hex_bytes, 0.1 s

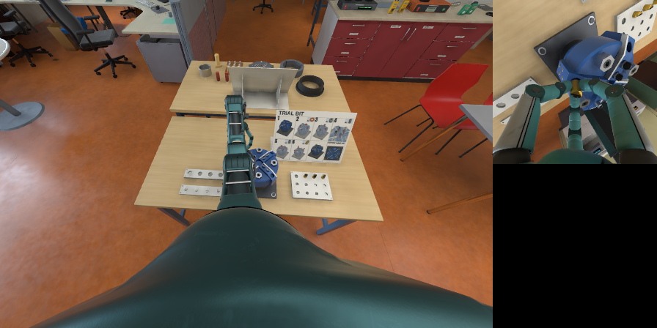R -10 648 501, 29 90 -33, 45 -43 -78, 13, tips 0 -14 151, 14 8 152, -13 7 152. Camera 854, 0 85 53, 100 0 0

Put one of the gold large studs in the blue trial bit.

800800800800800800FFF800800800800800800800800800
